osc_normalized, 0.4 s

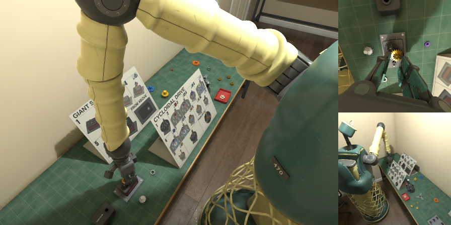R 597 -260 80, 1 0 -100, 28 -96 0, 28. Base. Camera 536 140 880, -19 -64 -74, -96 30 -1

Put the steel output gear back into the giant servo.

[-0.002, 0.001, 0.036, 0.000, 0.000, 0.000, 0.50, 0.000, 0.000, 0.000]
